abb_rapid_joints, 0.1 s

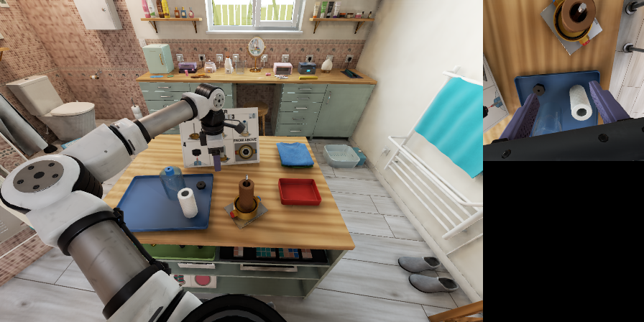R joints -54 106 83 98 73 94 -140, 746 30 254, 0 1 -100, -100 -9 0, 72. Torso joints 617. Base. Head -6 40. Camera 254 -8 658, 76 -8 -64, -10 -100 0
MoveAbsJ [-54.4,106.3,83.4,98.0,73.2,94.2,-140.2], vmax, fine, tool0;
g_MoveTo 71.5;
Set_torso [617.0];
Set_base [0.0,0.0,0.0];
Set_head [-5.7,40.0];

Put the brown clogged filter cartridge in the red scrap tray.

MoveAbsJ [-51.6,107.5,82.5,101.7,71.3,93.2,-146.9], vmax, fine, tool0;
g_MoveTo 74.0;
Set_base [0.0,-0.1,0.0];
Set_head [-5.9,40.0];
